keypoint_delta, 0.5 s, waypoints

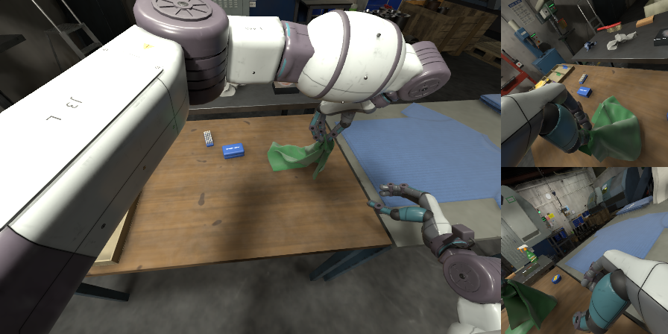R 393 496 292, -56 50 66, 76 0 65, 54, tips 21 21 153, 30 95 154, 5 95 154. L 240 396 457, 1 100 0, 92 -1 -39, 0, tips 17 -49 152, 31 -65 154, 6 -70 155. Base. Head -6 50. Camera 1413, 0 77 64, 100 0 0

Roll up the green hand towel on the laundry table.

R453508501516493525518493508t500501500i500499500m500499500 L500500500500500500500500500t507475490i498515493m501510495 B500500500
